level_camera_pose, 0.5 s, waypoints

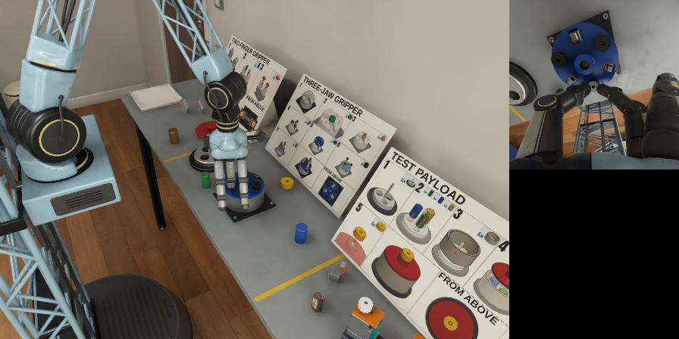R -68 681 842, 0 100 0, 13 0 -99, 9, tips 0 -18 175, 30 113 167, 0 15 177, -30 114 165. Camera 784, 0 61 79, 100 0 0
R483670461500600500513500401009t500500500i500500500m500500500r500500500

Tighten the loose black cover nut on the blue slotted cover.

R483671461500600500421500439000t500502499i500506495m500495498
